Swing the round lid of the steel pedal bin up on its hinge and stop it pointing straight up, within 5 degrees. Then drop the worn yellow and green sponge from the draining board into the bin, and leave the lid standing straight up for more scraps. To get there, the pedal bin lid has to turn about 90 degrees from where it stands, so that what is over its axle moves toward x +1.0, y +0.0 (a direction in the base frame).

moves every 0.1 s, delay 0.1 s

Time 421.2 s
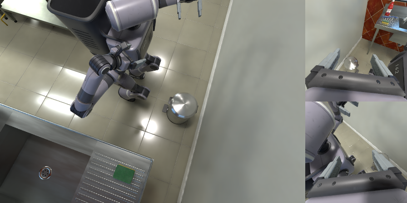C573 R483664360557556560569507428094e415689300 L551666418512547412401511493094e564701500

hold
R504503497500501500500
R511507494500503501500
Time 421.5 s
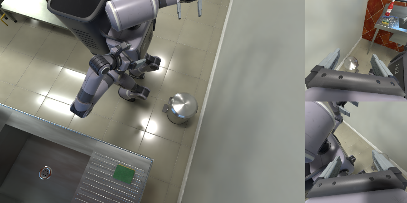C573 R484664360557556560569507428094e415689300 L551666418512547412401511493094e564701500

R521513489500506503500
R529519484500510504500
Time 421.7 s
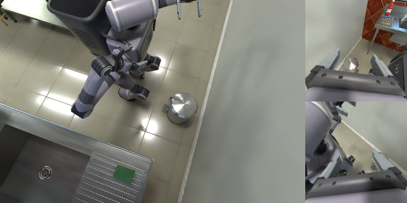C573 R487666358559556558566507426094e416690300 L551666418512547412401511493094e564701500

R534526480500514505500
R536531478499517506500
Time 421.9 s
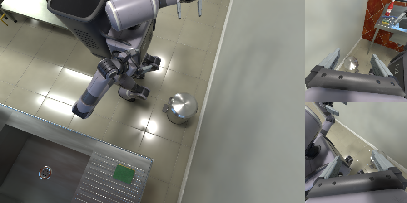C573 R493671354561559553560510420094e417691299 L551666418512547412401511493094e564701500

R537534478499518506500
R537536478500518505500
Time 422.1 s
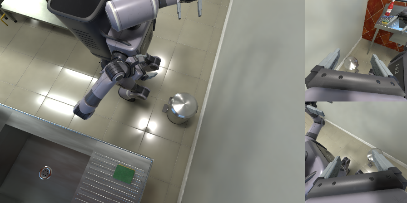C573 R501678349564562545549512413094e418691298 L551666418512547413401511493094e564701500

R536538478500517504500e500497501
R535540479501515504500e499493502
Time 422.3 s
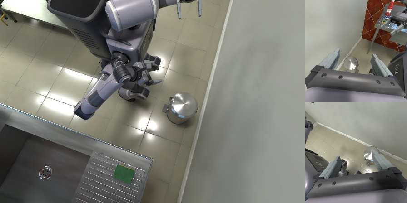C573 R509686345567564537537514408094e419691298 L551666418512547413401511493094e564701500

R532541481502513503500e502496500
R531544483502511501487
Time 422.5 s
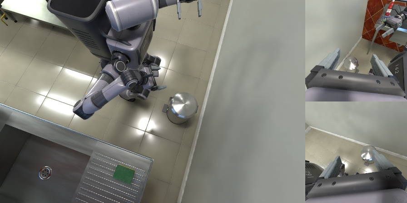C573 R516694340569566530527516405094e419690298 L551666418512547412401511493094e564701500

R528545487503509500500
R526547490504506500475
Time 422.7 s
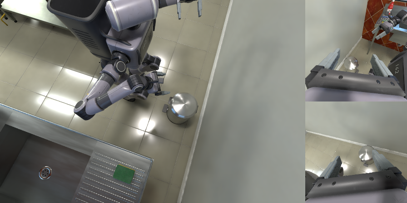C573 R523704337570566526519517403094e420690298 L551666418512547413401511493094e564701500

R523549493504504500500
R521551496504503500464
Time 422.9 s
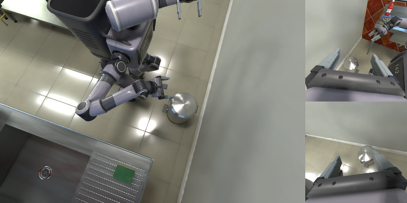C573 R528714335571565526516520403089e422691297 L551666418512547412401511493094e564701500

R518552500505502499500
R515553502506502499489
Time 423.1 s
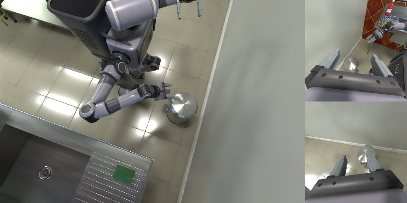C573 R532725334572565526514523404058e425694295 L551666418512547412401511493094e564701501

R512552504506501500500
R511553507506501500488
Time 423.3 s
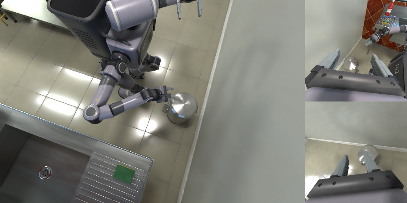C573 R535737335572563528513527405047e428699293 L551666418512547412401511493094e564701501

R509554509505501500500
R507553511504501501489
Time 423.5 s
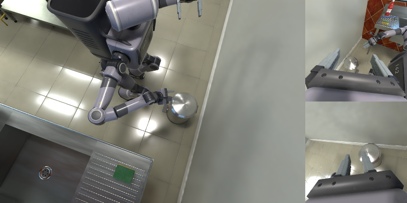C573 R538748336572562531513532406035e431706292 L551666418512547413401511493094e564701501

R506553512504502501500
R506553513504502501489
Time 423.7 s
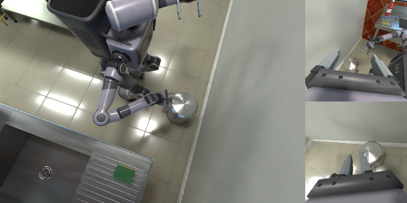C573 R539760339572561532512534407024e433714292 L551666418512547413401511493094e564701501

R505553513503502501500
R504554514502503502487
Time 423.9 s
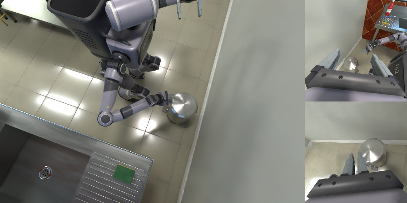C573 R540771341572561533510537408013e436723293 L551666418512547413401511493094e564701501

R501553514501503502500
R499553513501503502500
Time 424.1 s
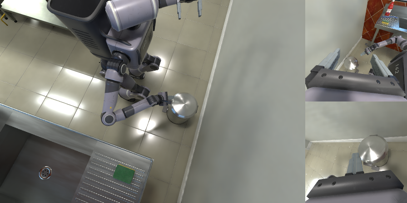C573 R541783345572562532508539408000e437733296 L551666418512547413401511493094e564701501

R496552511501502501500
R492553510502501501500
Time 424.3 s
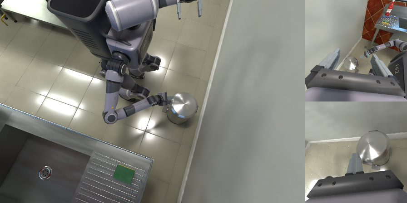C573 R541795347572562531506539408000e437742301 L551666418512547413401511493094e564701500

R487553507503500501500
R482552505503499499500
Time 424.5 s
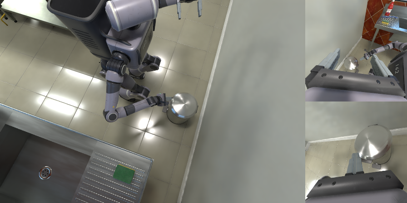C573 R538806349571562532506541409000e437748305 L551666418512547412401511493094e564701500

R480549504505498499500
R479546503507497501500
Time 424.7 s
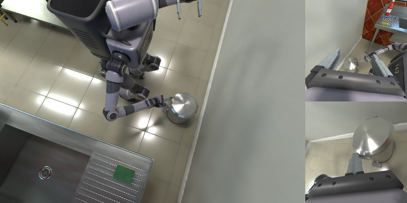C573 R534817351572561535507543410000e436751307 L551666418512547412401511493094e564701500

R483539500506497503500
R489530501503496506500
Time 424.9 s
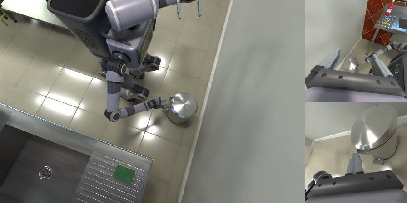C573 R530827351570559540508548413000e439750305 L551666418512547413401511493094e564701501

R493521502502496507500
R496513500501497506500
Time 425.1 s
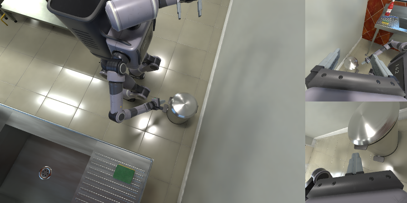C573 R528832351567561543509550414000e447747303 L551666418512547413401511493094e564701501

R498507499500498504500
hold
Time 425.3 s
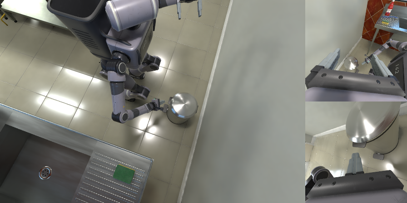C573 R528834351564563544508551415000e452746302 L551666418512547413401511493094e564701500

hold
hold
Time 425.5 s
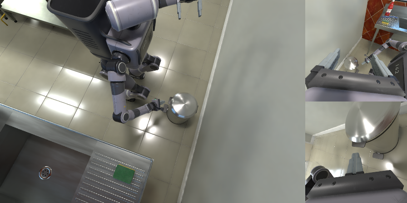C573 R528835351563564544509551414000e453745301 L551666418512547412401511493094e564701500

R501508501
R502518501499501501500e505512508
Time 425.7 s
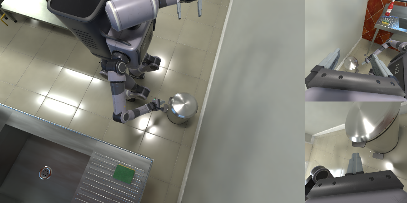C573 R528835351563564544509551414000e453745301 L551666418512547412401511493094e564701500

R504527501e510518513
R506532502
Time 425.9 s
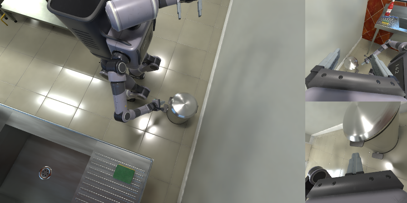C573 R528840351563565543507551414000e455747303 L551666418512547412401511493094e564701500

R509533504500501500500
R510530505
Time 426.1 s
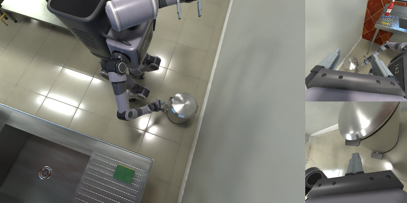C573 R530847352563565543507551414000e458751306 L551666418512547413401511493094e564701500

R512526507
R515520509
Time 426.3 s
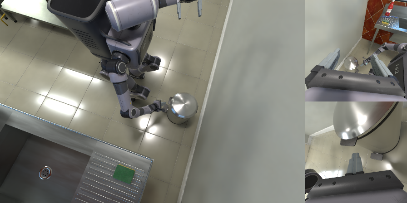C573 R532853353563564543507551414000e463755311 L551666418512547413401511493094e564701500

R517511510
R518503511
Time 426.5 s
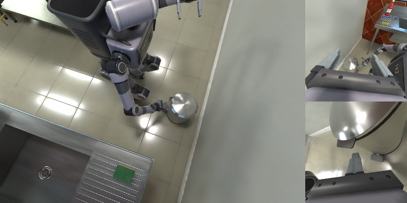C573 R536857355563564543507551414000e467758315 L551666418512547413401511493094e564701500

R513493508
R507484505
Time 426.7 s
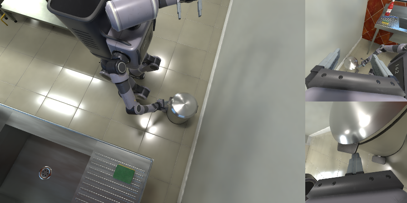C573 R539857357563564543507551414000e471760317 L551666418512547413401511493094e564701500

R503478501
R501474501
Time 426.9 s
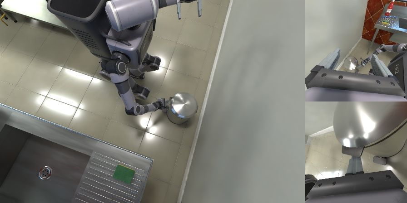C573 R540853358563565543506550414000e470758316 L551666418512547412401511493094e564701500

R503467500
R504463499500500499500
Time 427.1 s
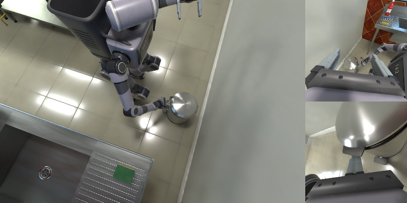C573 R540847358563565543506550414000e467756313 L551666418512547412401511493094e564701500

R507458498499501498500
R511455497498501498500e476494491
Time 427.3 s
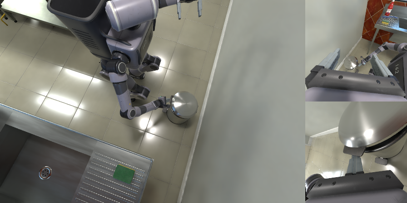C573 R541839358563565542506550414000e463754309 L551666418511547412401511493094e564701500

R515453495497501498500e484493492
R519453493496502497500e491492493
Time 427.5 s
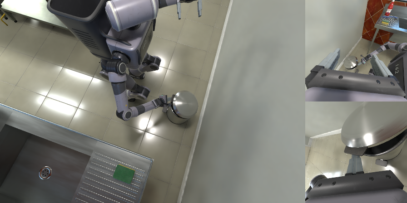C573 R544829357564565540506548413000e457753307 L551666418511547412401511493094e564701500

R522456492496503497500e498493494
R526457490495503497500
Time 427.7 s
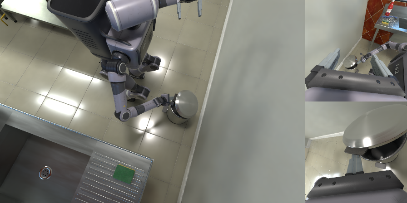C573 R548819355566565537505545411000e455751306 L551666418511547412401511493094e564701500

R531460489495503497500
R534462488495504497500
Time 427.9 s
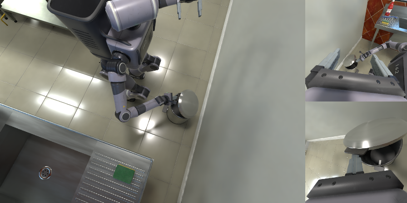C573 R554810353568565533504542409000e455750305 L551666418512547412401511493094e564701500

R537466487495504497500
R539469486495504498500
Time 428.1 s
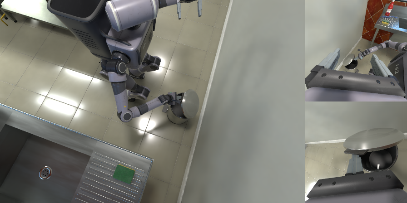C573 R561802350571565529502538408000e459749304 L551666418512547412401511493094e564701500

R541473485495504498500e530493503
R543476485495503498500
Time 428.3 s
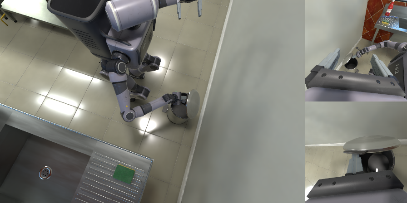C573 R570796347572565524500535406000e464748305 L551666418512547413401511493094e564701500

R543481485496503499500
R541485486497502499500
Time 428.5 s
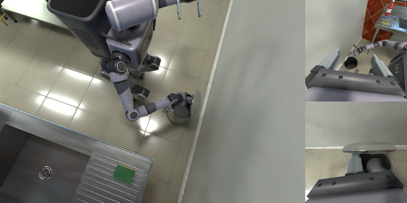C573 R579791344573565520499531405000e471746306 L551666418512547413401511493094e564701500

R537490486498502499500
R533493488
